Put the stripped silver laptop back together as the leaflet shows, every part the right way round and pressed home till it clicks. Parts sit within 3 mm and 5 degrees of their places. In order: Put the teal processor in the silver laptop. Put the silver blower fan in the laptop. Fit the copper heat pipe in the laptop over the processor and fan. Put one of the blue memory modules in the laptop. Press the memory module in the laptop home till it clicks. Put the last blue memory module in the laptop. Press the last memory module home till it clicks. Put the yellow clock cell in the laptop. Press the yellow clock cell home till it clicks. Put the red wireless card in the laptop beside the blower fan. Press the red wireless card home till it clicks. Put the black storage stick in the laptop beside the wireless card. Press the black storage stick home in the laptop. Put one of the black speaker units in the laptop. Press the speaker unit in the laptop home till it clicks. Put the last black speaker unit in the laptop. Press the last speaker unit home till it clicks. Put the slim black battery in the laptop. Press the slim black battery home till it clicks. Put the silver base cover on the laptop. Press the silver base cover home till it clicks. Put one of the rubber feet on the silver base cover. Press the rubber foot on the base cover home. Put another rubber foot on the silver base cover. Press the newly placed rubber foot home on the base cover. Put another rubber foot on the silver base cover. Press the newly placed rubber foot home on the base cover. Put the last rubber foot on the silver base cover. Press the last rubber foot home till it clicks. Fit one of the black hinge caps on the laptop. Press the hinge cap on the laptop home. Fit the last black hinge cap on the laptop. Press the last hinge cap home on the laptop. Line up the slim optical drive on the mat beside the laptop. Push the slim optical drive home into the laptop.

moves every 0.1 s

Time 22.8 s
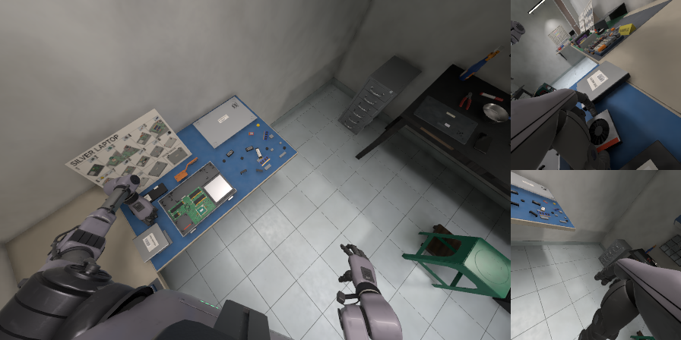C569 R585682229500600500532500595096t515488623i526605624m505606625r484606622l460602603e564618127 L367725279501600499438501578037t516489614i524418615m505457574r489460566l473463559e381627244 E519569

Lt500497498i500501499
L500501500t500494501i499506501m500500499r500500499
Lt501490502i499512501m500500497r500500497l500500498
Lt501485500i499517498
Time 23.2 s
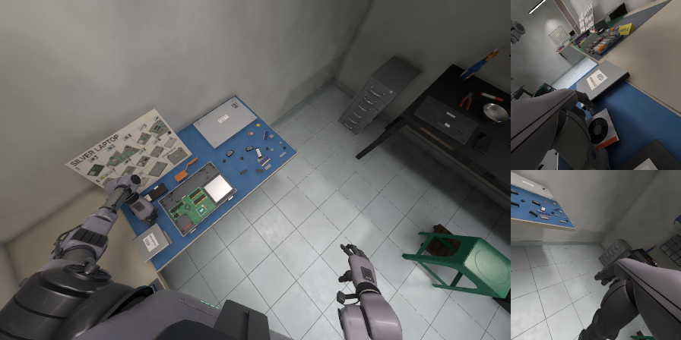C569 R585682229500600500532500595096t515488623i526605624m505606625r484606622l460602603e564618127 L367725279501600499438501578034t515487613i524419615m505456573r489460564l473463559e382628245 E519569

Li499516497m500500497r500500497l500500497
Lt501485497i499516495m500500497r500500497
L501500499m500500497l500500498
L501498499m500500497r500500497l500500498
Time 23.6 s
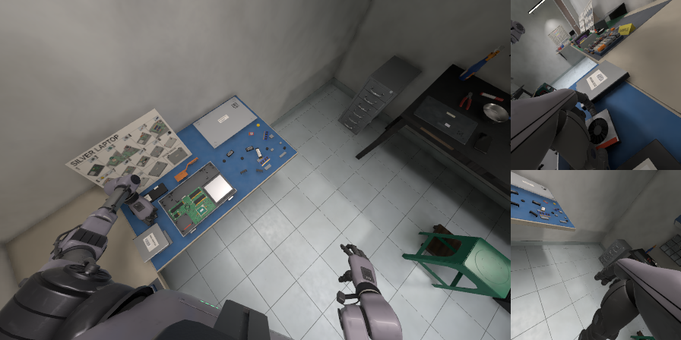C569 R585682229500600500532500595096t515488623i526605624m505606625r484606622l460602603e564618127 L367725279501600499438501578033t514487613i524420615m505456569r489460560l473463556e382628245 E519569

L500493500
L499488501t503485498i499515496m500500497r500499497l500499498
L499484501
L500483500500499500500m500500497l500499498
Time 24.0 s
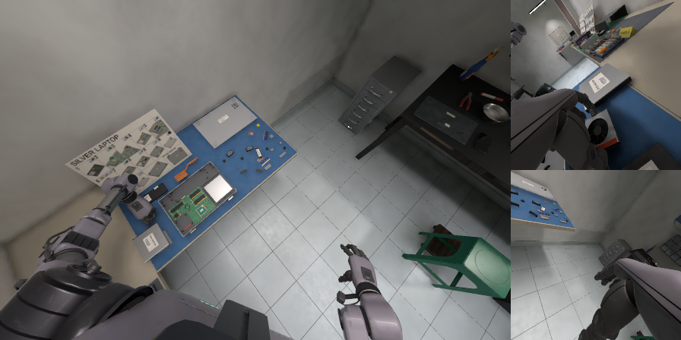C569 R585682229500600500532500595096t515488623i526605624m505606625r484606622l460602603e564618127 L367722279501600499438501578033t514487613i524420614m505456566r488459557l473462553e378624242 E519569

L500485500m500499498r500499499
L500492499
Lm500499499r500498499l500499499
hold
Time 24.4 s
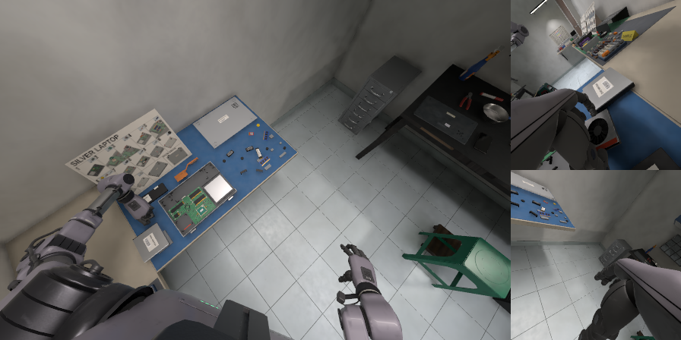C569 R585682229500600500532500595096t515488623i526605624m505606625r484606622l460602603e564618127 L367717279501600499437501578034t514487613i524420614m505455563r488458556l473461552e374621241 E519569

hold
L501487502500499500500
L504476502500496500500
L509474505500489500500
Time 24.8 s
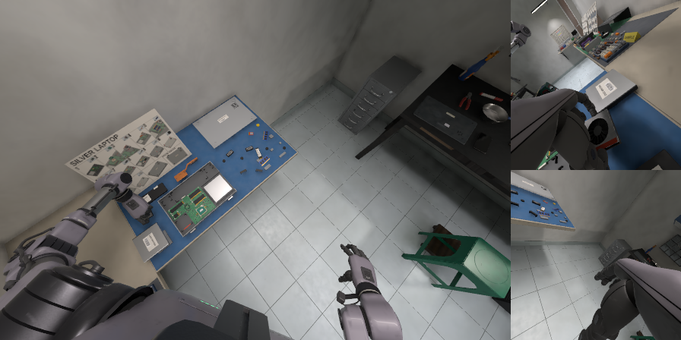C569 R585682229500600500532500595096t515488623i526605624m505606625r484606622l460602603e564618127 L368712280500600499436501577034t514487613i524420614m505455563r488457556l472461551e370616240 E519569

L516480507499481500500
L525488510499473499500
L529494511500469499500
L530498512500466500500
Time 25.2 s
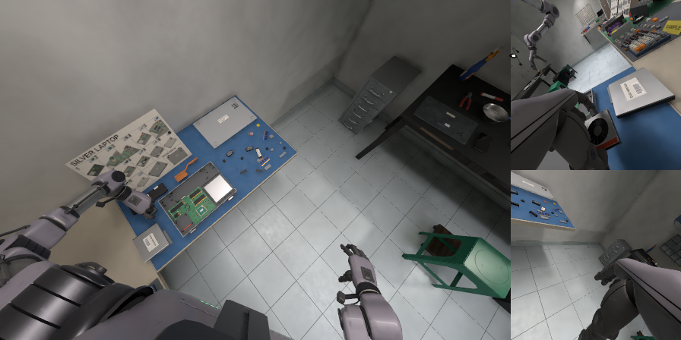C569 R585682229500600500532500595096t515488623i526605624m505606625r484606622l460602603e564618127 L377707283500600499414501551034t514487613i524420614m505455563r488457556l472461551e364606240 E519569

L531500513500465500500
L532500514500464499500
L531500513500465499500
L529500511500465500500
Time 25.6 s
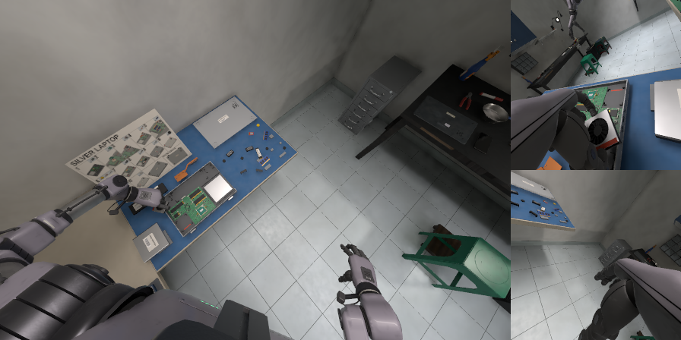C569 R585682229500600500532500595096t515488623i526605624m505606625r484606622l460602603e564618127 L389707289500600498400501504034t514487613i524420614m505455563r488457556l472461551e361601238 E519569

L528500509501465500500
L525500506501465501500
L523501504500465500500
L521500502501467500500
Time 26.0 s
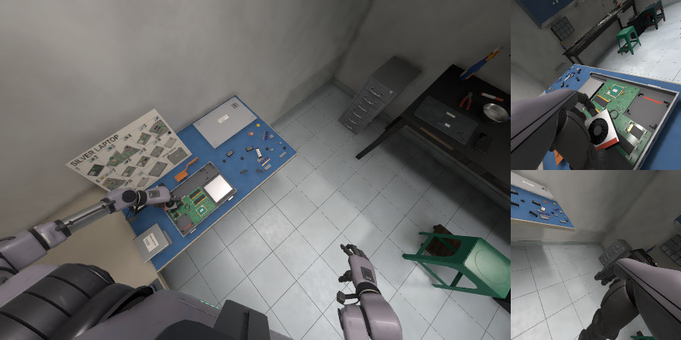C569 R585682229500600500532500595096t515488623i526605624m505606625r484606622l460602603e564618127 L399707292500600498410499457034t514487613i524420614m505455563r488457556l472461551e359599232 E519569

L519500500501470500500t504485497l500499500
L517499498501472500500
L515499497501471500500
L513500494502470500500
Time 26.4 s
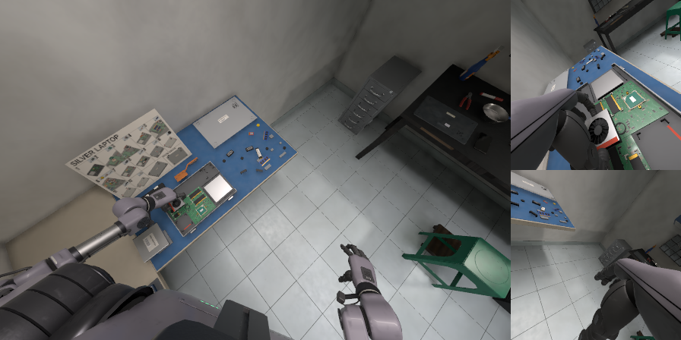C569 R585682229500600500532500595096t515488623i526605624m505606625r484606622l460602603e564618127 L406707291500600498435498424034t516487613i524420614m505455563r488457556l472460551e366608215 E519569

L512500492501467500500
L511500488501465500500
L508500486501465501500
L506501484501466501500
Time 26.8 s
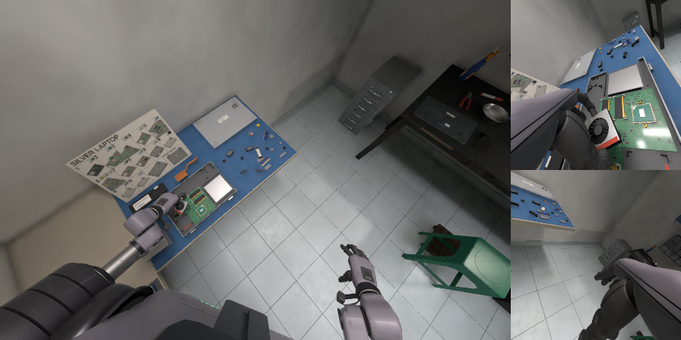C569 R585682229500600500532500595096t515488623i526605624m505606625r484606622l460602603e564618127 L410706287501600499477499403034t516487613i524420614m505455563r488457556l472460551e379619197 E519569

L504501482500465501500
L503500480500465501500
L502500480500466501500
L501501479500466500500
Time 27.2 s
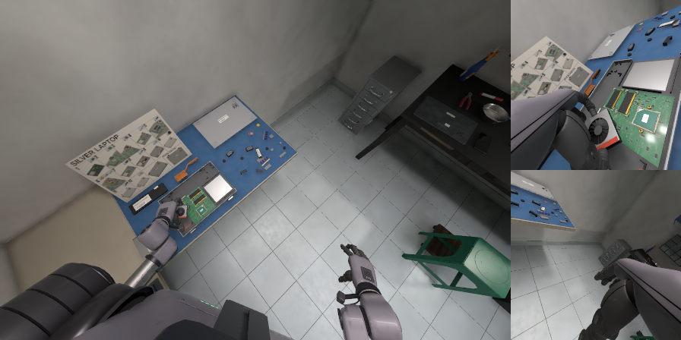C569 R585682229500600500532500595096t515488623i526605624m505606625r484606622l460602603e564618127 L411706279501600499526499403034t516487613i524420614m505455563r488457556l472460551e396625184 E519569

L502503480500466500500
L502505480500468501500
L502509483500473501500
L501514487500478501500t501485498
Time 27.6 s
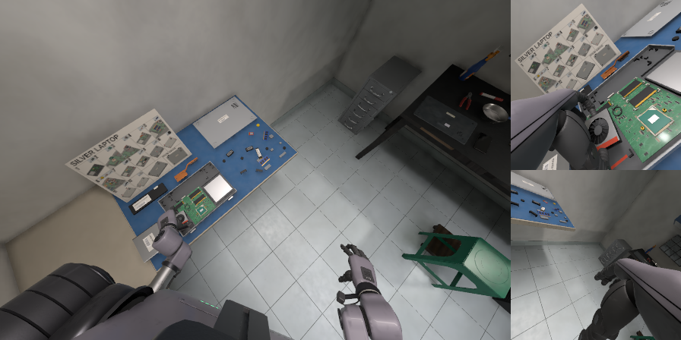C569 R585682229500600500532500595096t515488623i526605624m505606625r484606622l460602603e564618127 L412708271501600500566499425034t516487613i524420614m505455563r488457556l472460551e412629178 E519569

L500522492500485500500
L500524495499492500500
L500514498499497500500
hold
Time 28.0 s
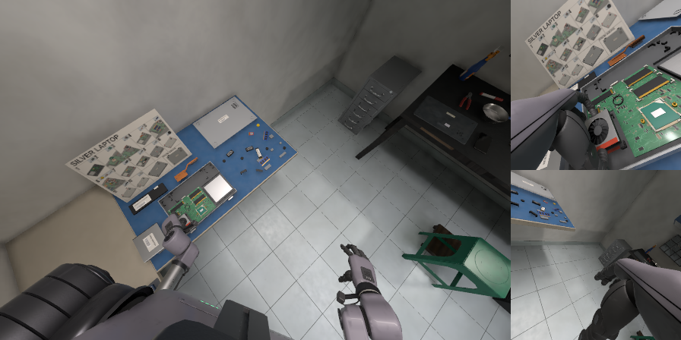C569 R585682229500600500532500595096t515488623i526605624m505606625r484606622l460602603e564618127 L412716268501600499576499435034t515487613i524421614m505455563r488457556l472460551e417633180 E519569

L500500500
hold
L499502500
L498508500501501501500
L497512499
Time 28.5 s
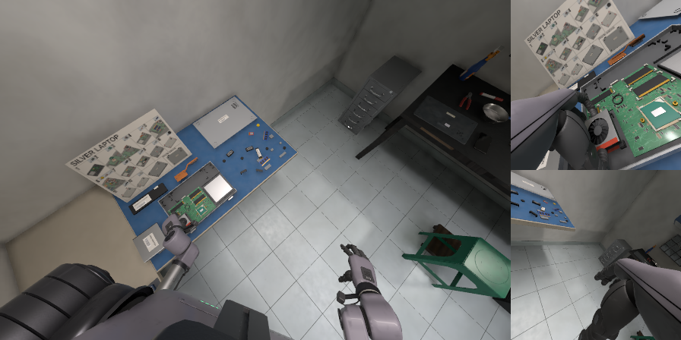C569 R585682229500600500532500595096t515488623i526605624m505606625r484606622l460602603e564618127 L412718268500600499576500435034t515487613i524421614m505455563r488457556l472460551e417633180 E519569

L498512499
L499509500
L500506500
L500504500
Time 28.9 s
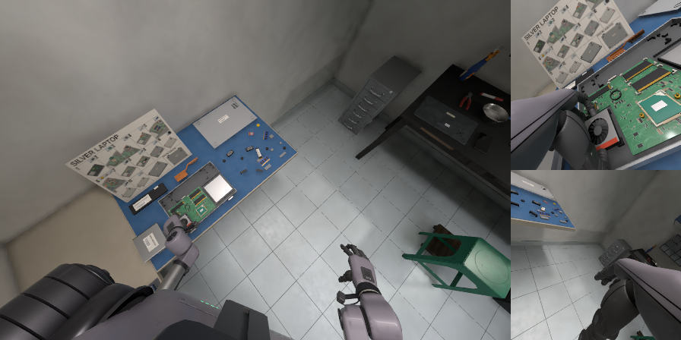C569 R585682229500600500532500595096t515488623i526605624m505606625r484606622l460602603e564618127 L411722268500600500576500435034t515487613i524421614m505455563r488457556l472460551e417634181 E519569

hold
hold
L501501499t503486497i499513496
L501500499t501494499i499506499
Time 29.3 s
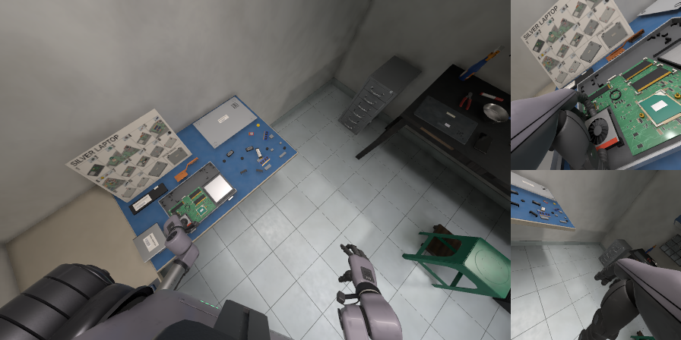C569 R585682229500600500532500595096t515488623i526605624m505606625r484606622l460602603e564618127 L411722268500600500576500435034t515487613i524420614m505455563r488457556l472460551e417634182 E519569

L501499499t500500501i500500501
L500497499t500501501i500500501
L500497500t500501502i500500502
L500496500t500501502i500500502
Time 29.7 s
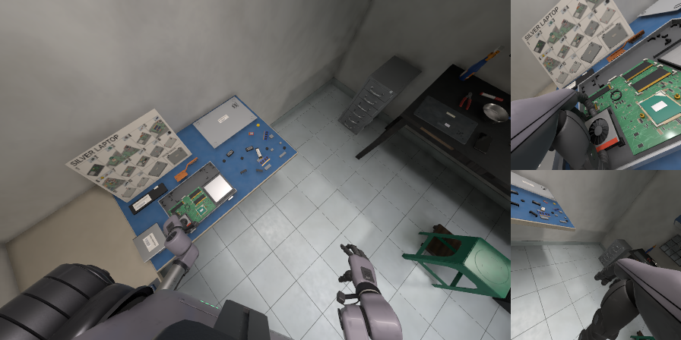C569 R585682229500600500532500595096t515488623i526605624m505606625r484606622l460602603e564618127 L411721268500600500576500435037t515489615i524418617m505455563r488457556l472460551e417634181 E519569

L500493500t500502504i500499504
L500489499
L500486500m500501502r500501502l500501502
L500486500i500499499m500501506r500502506l500501504
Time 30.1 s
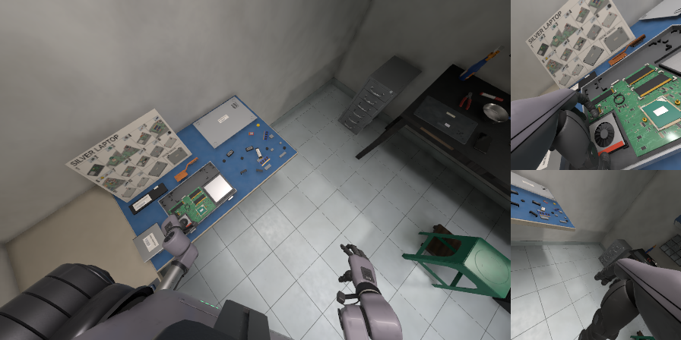C569 R585682229500600500532500595096t515488623i526605624m505606625r484606622l460602603e564618127 L411716268500600500576500435039t514491618i524417620m505456564r488458557l472460552e417633180 E519569

L500491501t501501500i500499499r500503507l500501504
L500497500m500500506r500502506l500501504
Li500499500m500500506r500501504l500501504
Lr500500503l500501503
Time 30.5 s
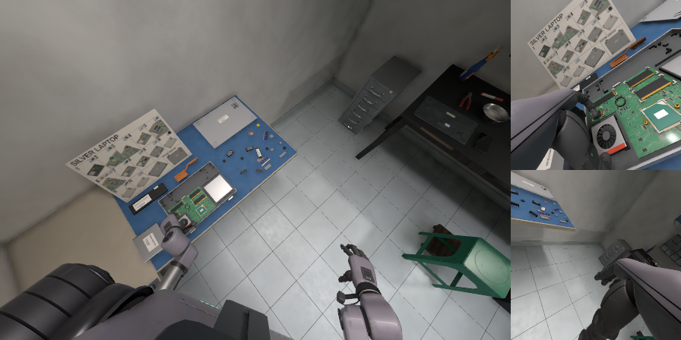C569 R585682229500600500532500595096t515488623i526605624m505606625r484606622l460602603e564618127 L412715268500600500576500435040t515492618i524416619m505456573r489460565l473462558e416632179 E519569

L500498500t500499498i500501498m500500503l500501502
L500489502t500495493i500505493
L499480507500498500500t500492490i499508491
L498479521500494500500t500491493i499509494
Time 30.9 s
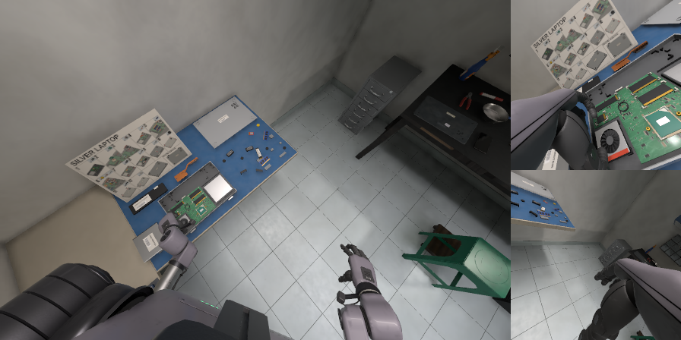C569 R585682229500600500532500595096t515488623i526605624m505606625r484606622l460602603e564618127 L411709270500600500577500436030t515485610i524423611m505456574r489460566l473462559e416631179 E519569

L497485537501490501500t500490497i499510498
L497492552501486501500i499510499
L496497561500483501500i499505500
L495499564500482501500i500504500
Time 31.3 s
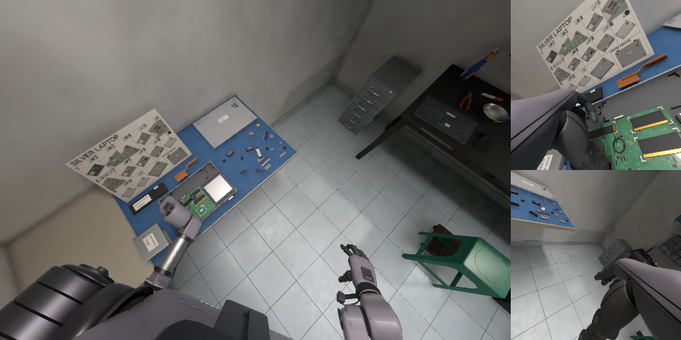C569 R585682229500600500532500595096t515488623i526605624m505606625r484606622l460602603e564618127 L410707291499600501588501453017t515476609i523433610m505456574r489460566l473462559e416642196 E519569

L495500566500482501500t500499500
L495500564500482501500t500498500
L495499564500482501500t500497500
L495498563501482501500t500499499i500502499
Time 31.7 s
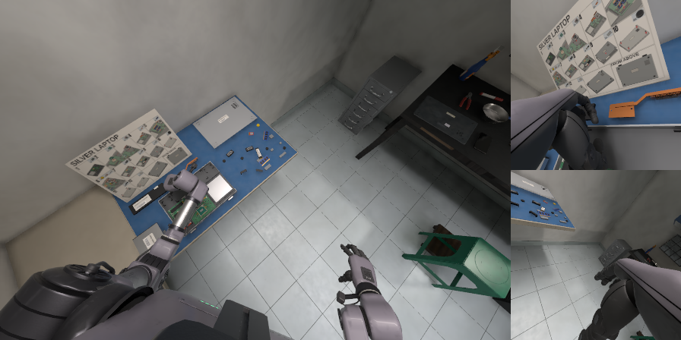C569 R585682229500600500532500595096t515488623i526605624m505606625r484606622l460602603e564618127 L408707315498600500597502475014t516474609i523435610m505456574r489460566l473462559e420650227 E519569

L495499562501482501500t500496498i499506497m500500498r500500499l500500499
L495502557501484501500t500498500i500499500m500501500r500500501l500500501
L496506551501486501500t500497500i500501500m500500499r500500499l500499500
L498514533500491501500t500500501i500497502m500500501r500500501l500500501
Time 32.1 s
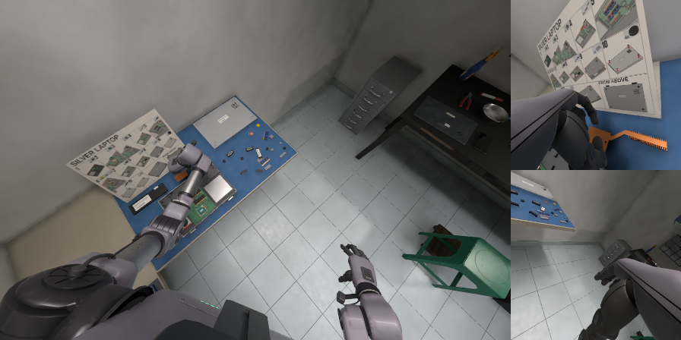C569 R585682229500600500532500595096t515488623i526605624m505606625r484606622l460602603e564618127 L405708341497600501600503500009t516471608i522437609m505457574r489460566l473462559e428646257 E519569

L500520516500495500500
L500517504
Li500499500
hold
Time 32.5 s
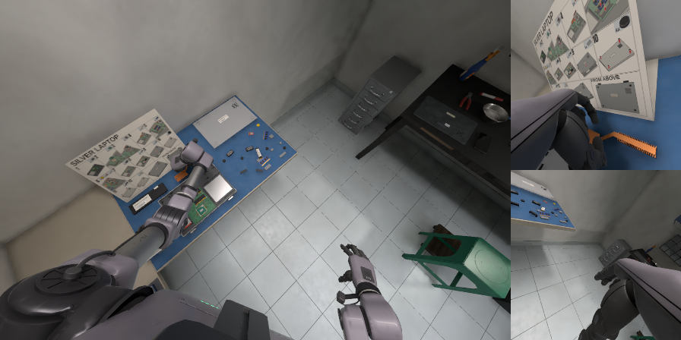C569 R585682229500600500532500595096t515488623i526605624m505606625r484606622l460602603e564618127 L405713343497600501600503503010t516472608i522436610m505457574r489460566l473462560e432644264 E519569

hold
L499509500
L499517501500501499500
L499520501500501498500
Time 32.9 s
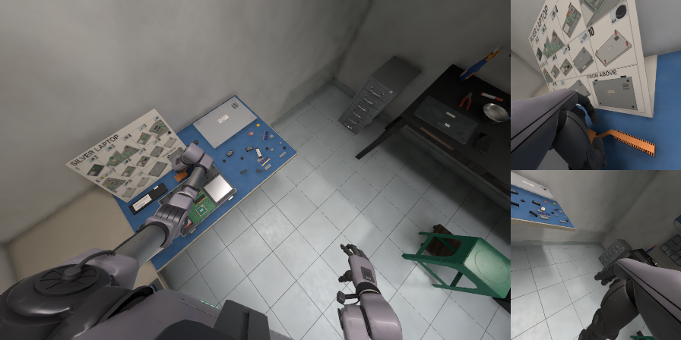C569 R585682229500600500532500595096t515488623i526605624m505606625r484606622l460602603e564618127 L405718343498600501600502502011t516472609i522435610m505457574r489460566l473462560e432643265 E519569

L499517500
L500512500
L500508500
L500504500
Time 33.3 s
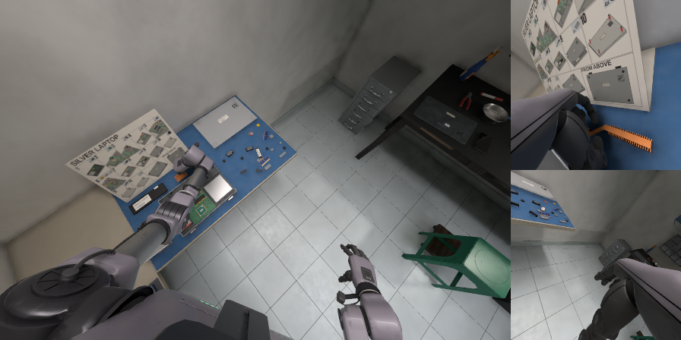C569 R585682229500600500532500595096t515488623i526605624m505606625r484606622l460602603e564618127 L405722343499600501600501502011t516472609i522435610m505457574r489460566l473462560e434642268 E519569

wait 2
Lt500498500i500502500
Lt500495500i500505500
Lt500495500i500505500
Li500505500
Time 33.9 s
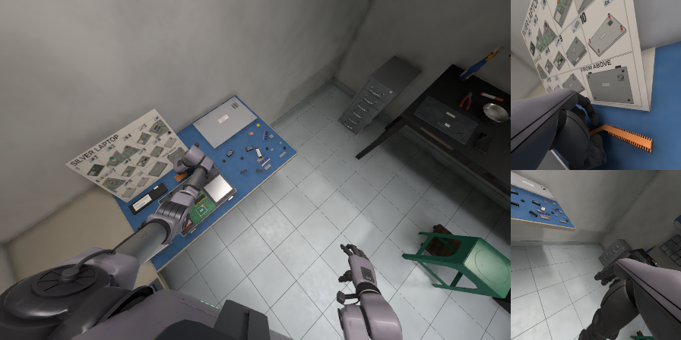C569 R585682229500600500532500595096t515488623i526605624m505606625r484606622l460602603e564618127 L405722343499600501600501502005t516468609i522439610m505457574r489460566l473462560e434642268 E519569

Lt500498500i500505500
Lt500498500i500505500
Lt500498500i500505500
Lt500497500i500505500
